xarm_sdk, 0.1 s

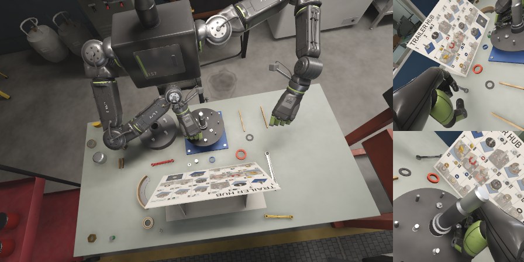R 283 82 923, -1 5 -100, 95 31 1, 2, tips 17 34 105, 18 59 107, 6 43 71, -10 40 63, -22 39 57. L 318 404 1014, 1 1 -100, -76 65 0, 8, tips 18 -30 106, 18 -63 108, 7 -43 74, -10 -40 66, -22 -39 60. Base. Camera 646 126 1761, -41 -5 -91, 13 98 -11
right.set_servo_cartesian([282.8, 82.2, 923.1, 179.3, -3.0, 108.3])
right.set_gripper_position(14)
right.move_thumb(16.6, 34.3, 105.2)
right.move_index(18.3, 58.8, 107.2)
right.move_middle(6.4, 43.1, 71.0)
right.move_ring(-9.9, 40.1, 63.1)
right.move_little(-21.8, 39.2, 57.2)
left.set_servo_cartesian([317.6, 403.7, 1014.5, -180.0, 0.5, -130.4])
left.set_gripper_position(68)
left.move_thumb(17.7, -30.5, 106.4)
left.move_index(17.7, -63.3, 107.9)
left.move_middle(6.6, -43.2, 73.7)
left.move_ring(-9.8, -39.8, 66.4)
left.move_little(-21.6, -38.9, 59.8)
base.move(0.0, 0.0, 0.0)

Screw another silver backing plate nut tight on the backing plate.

right.set_servo_cartesian([283.3, 82.1, 923.2, 179.2, -2.3, 127.8])
right.set_gripper_position(64)
right.move_thumb(16.6, 30.4, 105.4)
right.move_index(18.3, 62.8, 107.2)
right.move_middle(6.4, 43.2, 71.5)
right.move_ring(-9.9, 40.2, 63.6)
right.move_little(-21.6, 39.2, 57.8)
left.set_servo_cartesian([317.6, 403.3, 1014.6, -180.0, 0.5, -130.4])
left.set_gripper_position(66)
left.move_thumb(17.7, -30.6, 106.3)
left.move_index(18.1, -62.5, 107.4)
left.move_middle(6.6, -43.2, 73.8)
left.move_ring(-10.0, -39.9, 66.2)
left.move_little(-21.1, -38.9, 59.1)
base.move(0.0, 0.1, 0.0)
